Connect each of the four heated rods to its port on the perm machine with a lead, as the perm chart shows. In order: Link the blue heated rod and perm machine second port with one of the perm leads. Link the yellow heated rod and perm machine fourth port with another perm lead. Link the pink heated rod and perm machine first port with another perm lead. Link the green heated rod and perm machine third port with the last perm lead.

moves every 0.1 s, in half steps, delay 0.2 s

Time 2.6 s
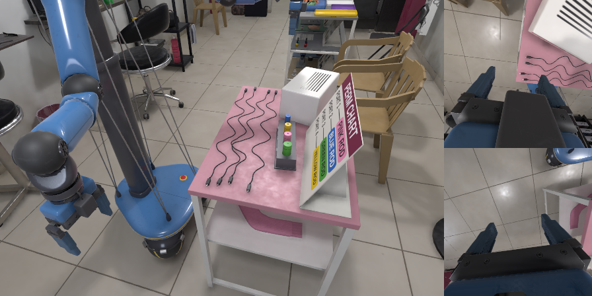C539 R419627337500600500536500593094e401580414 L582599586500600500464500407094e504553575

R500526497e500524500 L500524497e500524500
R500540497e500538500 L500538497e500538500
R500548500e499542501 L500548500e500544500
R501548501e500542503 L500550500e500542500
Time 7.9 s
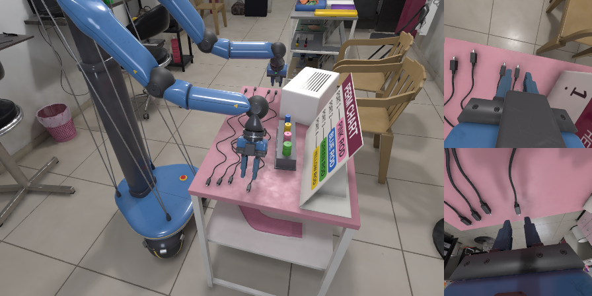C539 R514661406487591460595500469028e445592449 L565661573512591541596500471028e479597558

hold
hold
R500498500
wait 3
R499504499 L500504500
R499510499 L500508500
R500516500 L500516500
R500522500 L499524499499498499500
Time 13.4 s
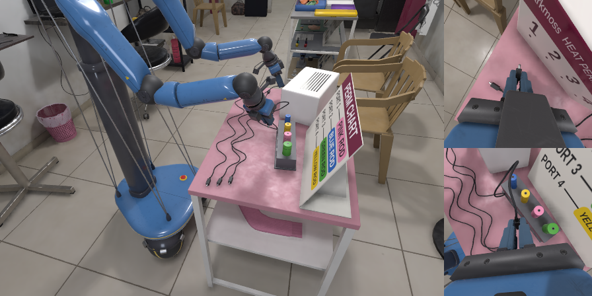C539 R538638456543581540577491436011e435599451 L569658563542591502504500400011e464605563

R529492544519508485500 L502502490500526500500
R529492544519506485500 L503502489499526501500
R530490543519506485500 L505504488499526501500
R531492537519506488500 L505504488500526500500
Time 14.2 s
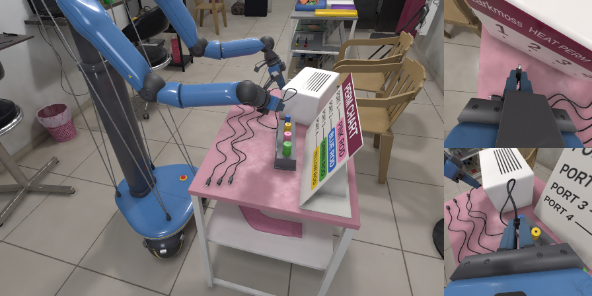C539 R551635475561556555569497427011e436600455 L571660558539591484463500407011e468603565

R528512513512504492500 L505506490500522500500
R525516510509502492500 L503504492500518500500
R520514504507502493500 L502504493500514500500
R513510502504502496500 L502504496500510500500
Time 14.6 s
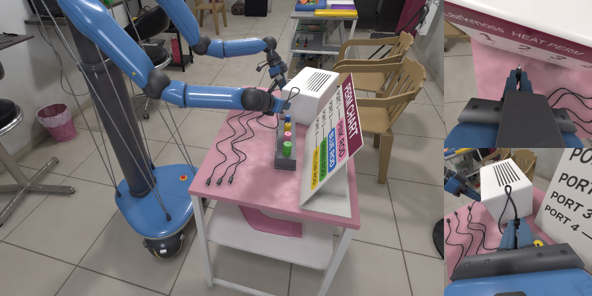C539 R558637479567546559566499425011e440597455 L572661556535591478447500415011e471602565

R506506500503502497500 L500500497500506500500
R503500500
hold
L500500500
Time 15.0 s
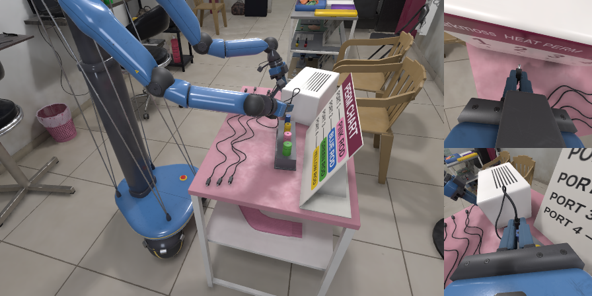C539 R560639479569542559565500424011e443595455 L572662555534591475442500419011e473601566

hold
hold
R499504501 L501500499
R499506501 L506498497
R498510504 L511498498
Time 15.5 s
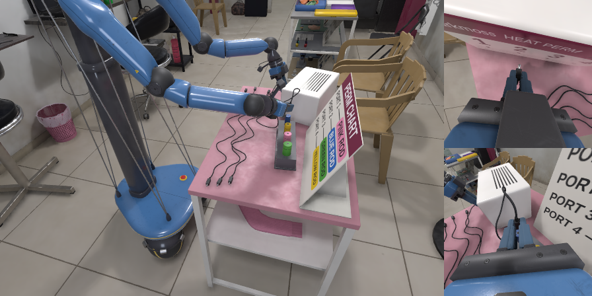C539 R561639479569542559565500424011e443595455 L572662555534591475442500419011e473601566

R498514507 L514500495
R498514507 L514500495
R498514504 L513498496
R498510504 L509498498
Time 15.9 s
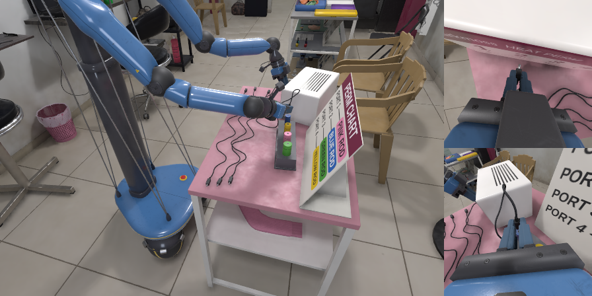C539 R560642480569542559565500424011e444594456 L575662554534591475442499419011e475599565

R498504504 L507498499
R499502501
hold
hold
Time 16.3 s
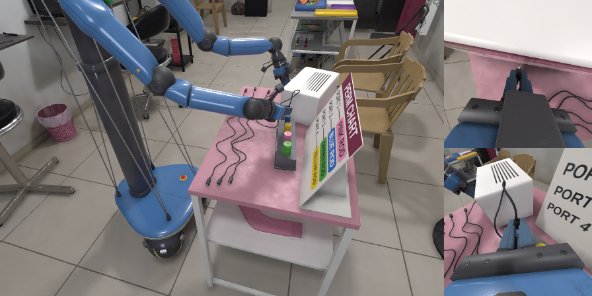C539 R560644481569542559565500424011e444594456 L577662554534591475442500419011e478598565

R500500500 L501500499
R500502500 L504500496
R500504500 L504498496
R500504500 L503498497
R500504500 L504500496
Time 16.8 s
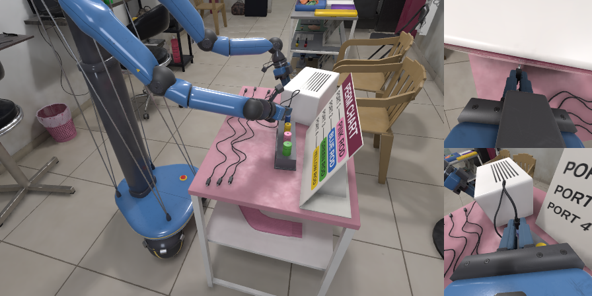C539 R560644481569542559565500424011e445594456 L578662553534591475442500419011e479597565

R500506500 L504500496
R500508500 L506500495
R500508500 L507500493
R500510500 L510500493
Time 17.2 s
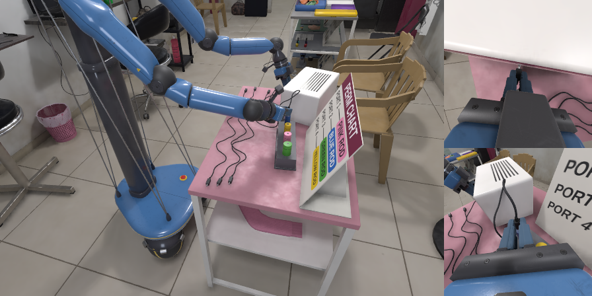C539 R560645481569542559565500424011e445593456 L578662553534591475442500419011e480597565

R500512500 L510500493
R500514500 L510500493
R500514500 L510500493
L510500493
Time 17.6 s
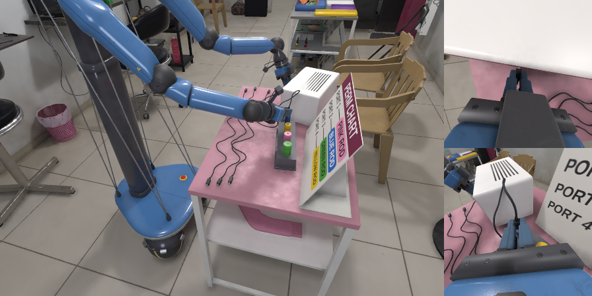C539 R560645481569541559565499424011e446593456 L579662553533591476442499419011e481596565

hold
hold
hold
hold
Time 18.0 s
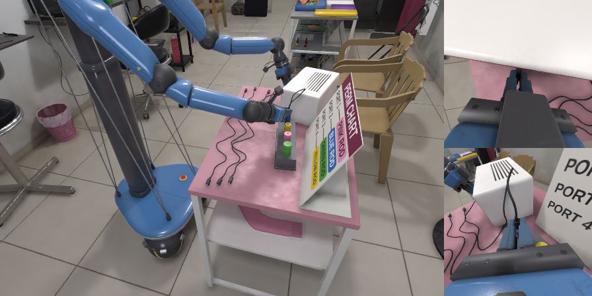C539 R560646481569541559565499424011e446592456 L579662552533591476442499419011e481595565

hold
R499516499498500504500 L512500492
R500518500 L515500489499500496500
R500520500 L515500489
R500518500 L513500491
R500516500498500504500 L513500491
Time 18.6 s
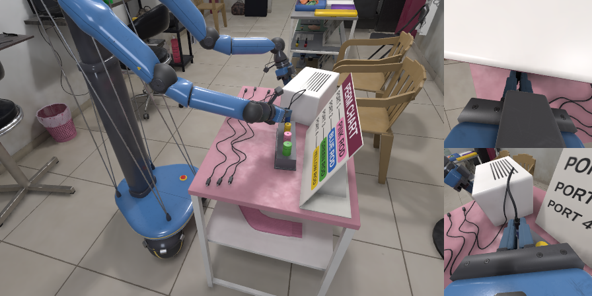C539 R560647481569541559565500424011e447592455 L580662552534591476442500419011e482595564

R500518500 L515500489497500497500
L516500488
R500520500 L519500488
hold
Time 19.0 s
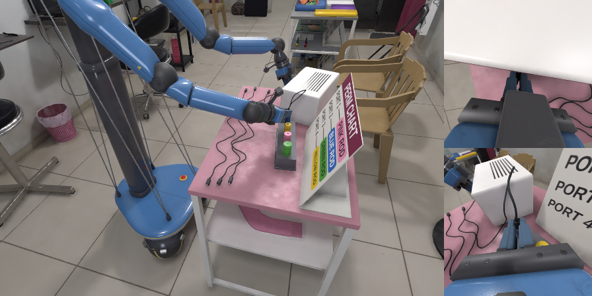C539 R560647481569541559565500424011e447592455 L580662552534591476442500419011e482595564

hold
R500524500 L519500488
R500526500 L521500487
L522500486
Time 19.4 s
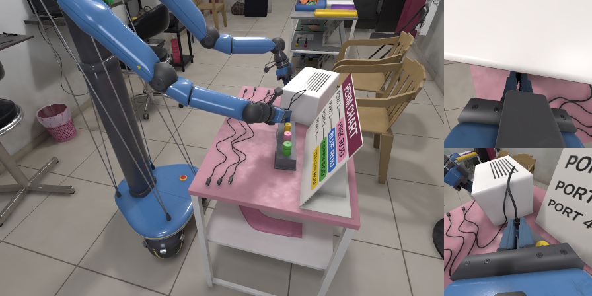C539 R560647481570541559565499424011e447592455 L580662552533591476442500419011e482594564

R500528500 L524500484
hold
L522500486
R500522500 L518500487
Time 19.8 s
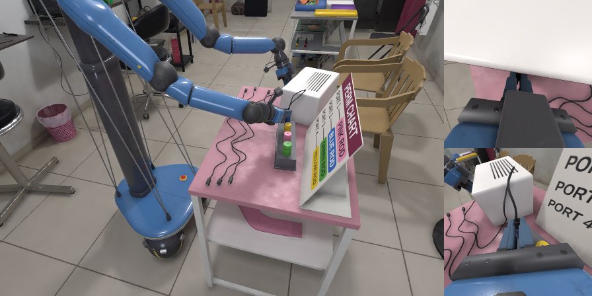C539 R560647481570541559565499424011e448591455 L580662552533591476442500419011e483594564

R500516500 L513500491
R500510500 L509500495
R500504500 L504500496499500499500
R499500499 L501500499
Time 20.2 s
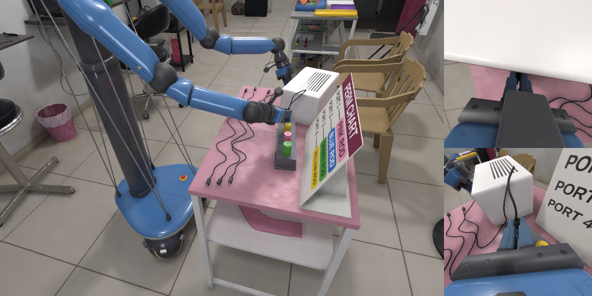C539 R560647481569541559565500424011e447592455 L580662552534591476442500419011e482595564

R500496497500500500500 L497500500
hold
R500496500
hold
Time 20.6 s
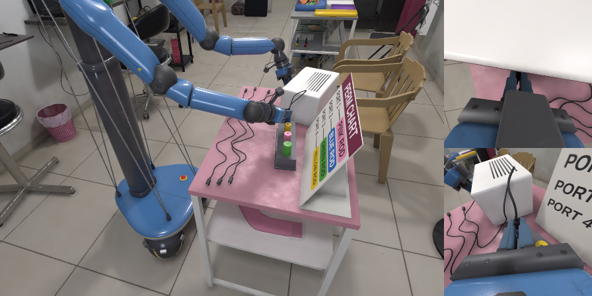C539 R560647481569542559565501424011e446593456 L580662552534591475442500419011e481596564

hold
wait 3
R499498501
hold
hold
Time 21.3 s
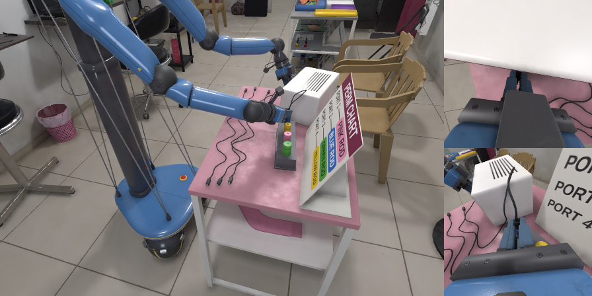C539 R560646481569542559565500424011e446593456 L580662552534591475442500419011e480596565

R499500501 L499500501
R499502501500500500517 L500500500501500501517
hold
L500500500500500500500
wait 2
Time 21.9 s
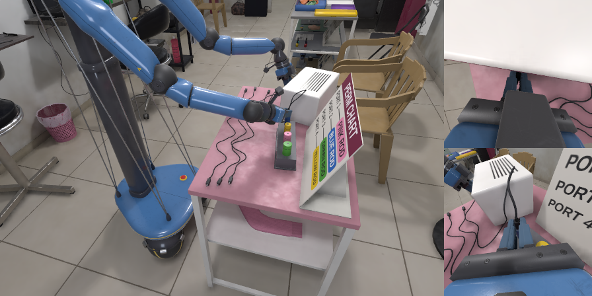C539 R560647481569542559565500424012e446593456 L580662552534591476442500419011e481596565

hold
R497500500
R493498495 L497492503
R489494491 L496486504
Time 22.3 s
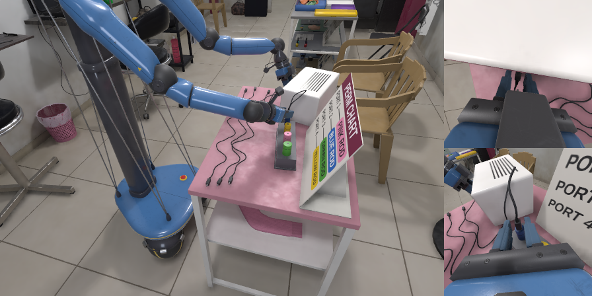C539 R560647481569542559565500424028e446593456 L580662552534591475442500419028e481596565

R484488485 L493482504
R478484482 L490476507
R474484480 L488472508
R474486480 L488472508
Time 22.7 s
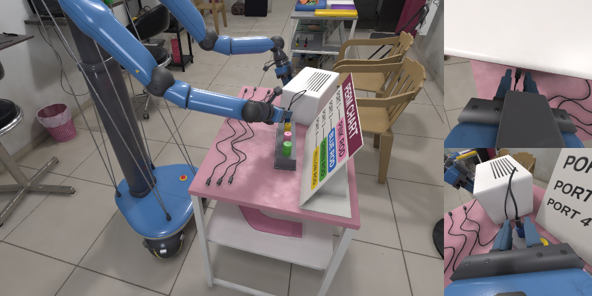C539 R558646479569542559565500424028e443595455 L579659552534591475442500419028e479597565

R480488483 L491476505
R485490486 L494482505
R492494494 L497490503
hold
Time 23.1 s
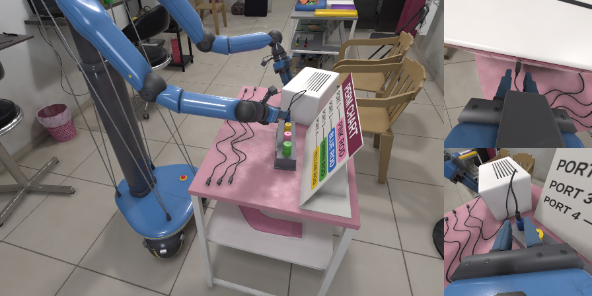C539 R553642475569542559565500424028e436599454 L576653554534591475442500419028e477598565

R500500500 L500500500
hold
hold
hold
R501500499
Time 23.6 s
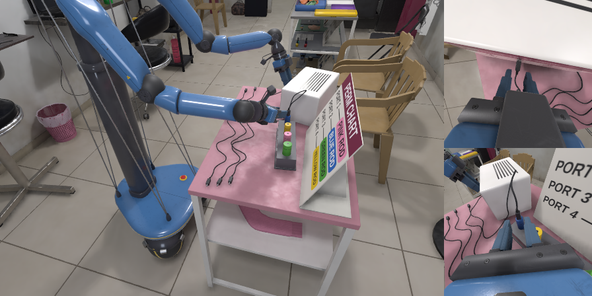C539 R552642474569542559565500424028e435600454 L576652554534591475442500419028e476599565

hold
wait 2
R495500497499498501500 L497498500500498500500
R490500492496498504500 L494498503500494500500
R484502488491498505500 L493498507500488500500
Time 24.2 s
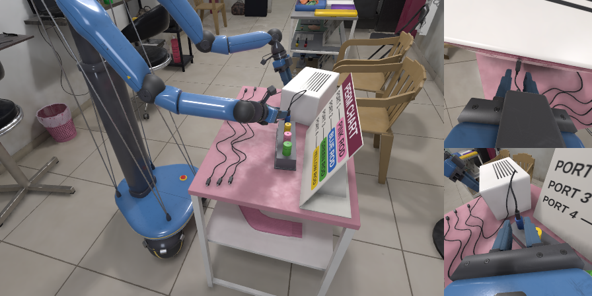C539 R552642474569542559565500424028e435600454 L576652554534591475442500419028e476599565

R478502485488496508500 L491498511500482500500
R471504480485494511500 L485498513500476500500
R467504476481494512500 L482498516500472500500
R465504473478494514500 L481498517500470500500
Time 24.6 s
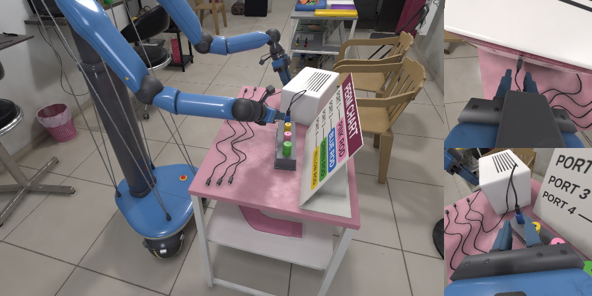C539 R549642471566549558567498426028e433601454 L575652556536591479449500414028e474600565

R463504468478492514500 L479498519500468500500
R463506468478492514500 L478498520500468500500
R463506468477494516500 L478500520500468500500
R463504468478494517500 L481500520500468500500
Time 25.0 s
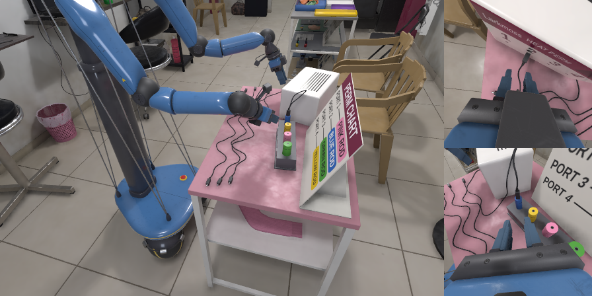C539 R541643465557564552571494430028e430602453 L570652560540591487471500404028e467604565

R463504468479492516500 L481498520501468499500
R465504470478492514500 L479500519500468500500
R466504468477492516500 L478500517500468500500
R466502468478492517500 L478500517500468500500
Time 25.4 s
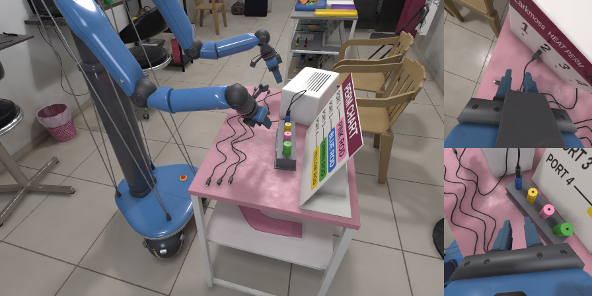C539 R533644458546578543575491435028e428603453 L566651564542591498495500400028e461606564

R468502467478492514500 L479500519500468500500
R469502466478492514500 L478500520500466500500
R468504467478494517500 L478500520500466500500
R469504466477494516500 L478500520500468500500
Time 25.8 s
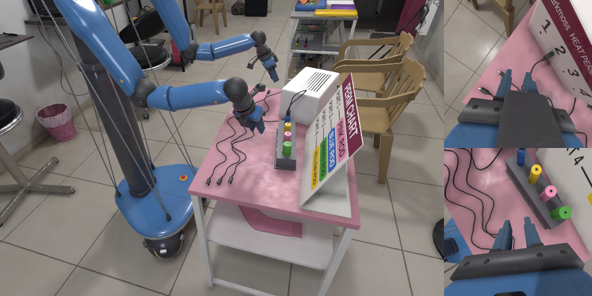C539 R525645451535589530580489441028e428603453 L561652568541591508520499402028e457607563

R471506467478492514500 L478502520501468501500
R471508467478492514500 L476504519501468501500
R471510464477492516500 L476504519500468500500
R471514464477492516500 L476506519500468500500
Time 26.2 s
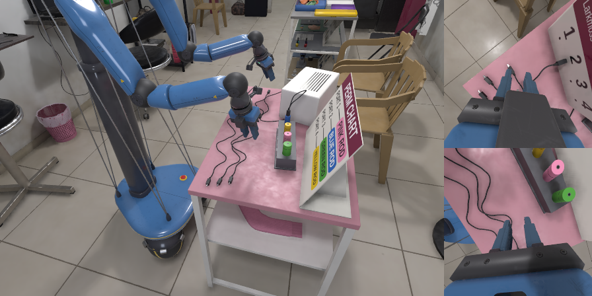C539 R519646444524596517584489447028e429603453 L557652572539591517542499409028e454608563

R472516466478492514500 L478510520500468500500
R471518467478494517500 L476512519500468500500
R472520466477494516500 L476512519500468500500
R475520466478492514500 L476512519500468500500
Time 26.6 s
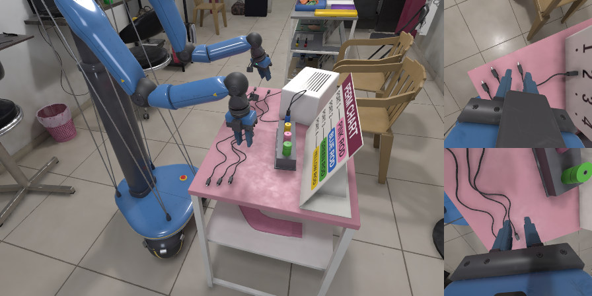C539 R512649435511599500589490455028e429603453 L551653577532591527566500425028e453609563

R475522466478492514500 L474514518500468500500
R474522465477494516500 L475514517500468500500
R474524465477494516500 L476514519500468500500
R478522466479492513500 L478514517500470500500
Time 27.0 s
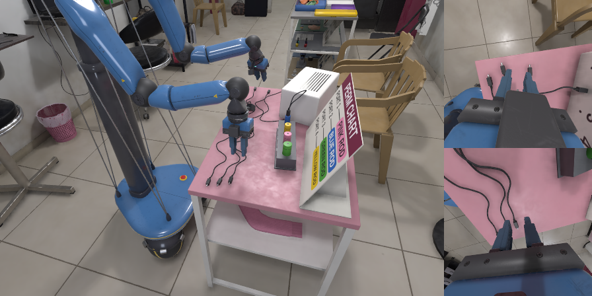C539 R506654427500598483592494462028e429603454 L545656581524591534582499443028e451609563

R479520471481494512500 L478514514501472501500
R484518477485496511500 L482512510501478501500
R488512481488496508500 L488508508500484500500
R492508485491496505500 L491504505500488500500
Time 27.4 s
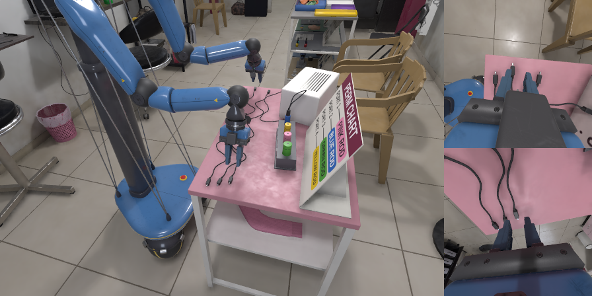C539 R501659420490594467594498467028e428603455 L540660585515591539593500464028e451609563

R495506494494498503500 L494502503500492500500
hold
R499500499 L499500501
hold
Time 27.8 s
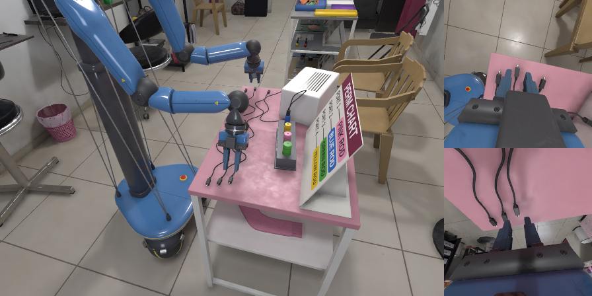C539 R499662417487591460595500469028e428603455 L538661586511591541596500474028e451609563

hold
R500502500 L500504500
R500508500 L501510499
R500516500 L501516499
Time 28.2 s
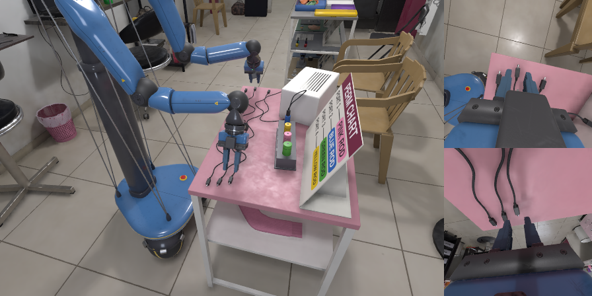C539 R499662416487591460595500469028e428603455 L538661586511591541597500474028e451609563

R500522500 L501522501500498500500
R499528499 L501530501
R499532499500498500500 L501532501
R499528499 L500528500500498500500
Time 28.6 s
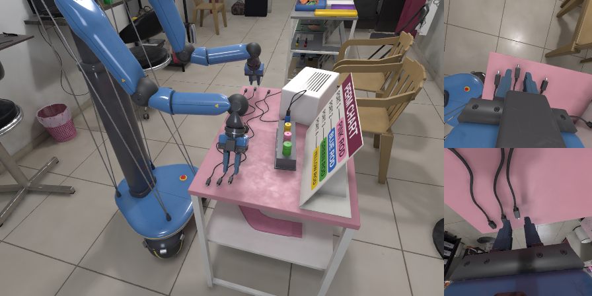C539 R499665416487591460595500469028e429603455 L538665586511591541597500475028e452609563

R500522500 L500522500
R500514500 L500516500
R499508501 L500508500
L500502500
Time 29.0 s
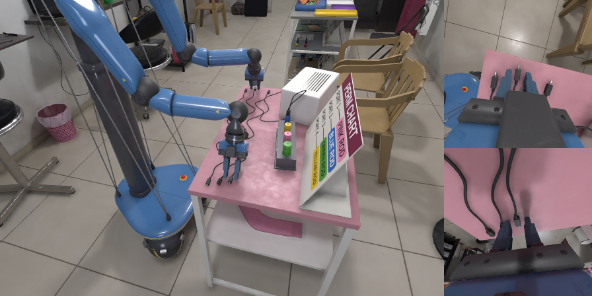C539 R499671416487591460595500470028e430603455 L539671586510591541597500476028e453609563

hold
R499500499500500500472 L500500500500500500472
hold
hold
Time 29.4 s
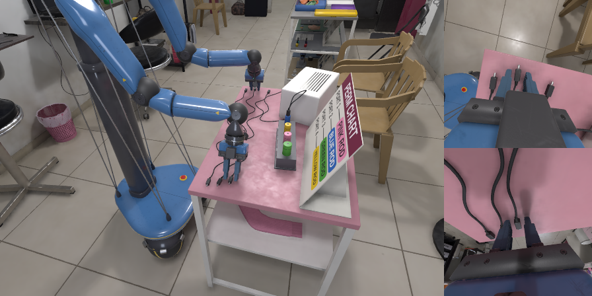C539 R499673416487591460595500470028e430603455 L539673586510591541597500476028e453609563

R500498500
hold
hold
hold
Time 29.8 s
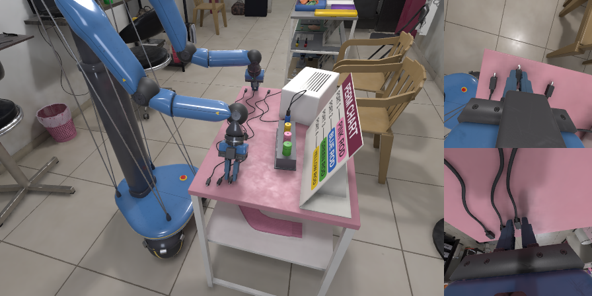C539 R499672416487591460595500470012e430603455 L539673586510591541597500476011e453609563

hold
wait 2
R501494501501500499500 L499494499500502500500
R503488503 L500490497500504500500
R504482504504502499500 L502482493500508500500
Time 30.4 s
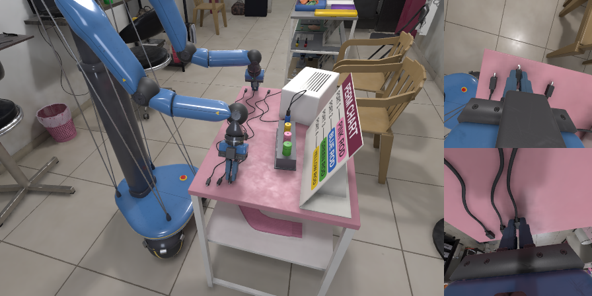C539 R499672416487591460595500470011e430603455 L539673586510591541597500476011e453609563

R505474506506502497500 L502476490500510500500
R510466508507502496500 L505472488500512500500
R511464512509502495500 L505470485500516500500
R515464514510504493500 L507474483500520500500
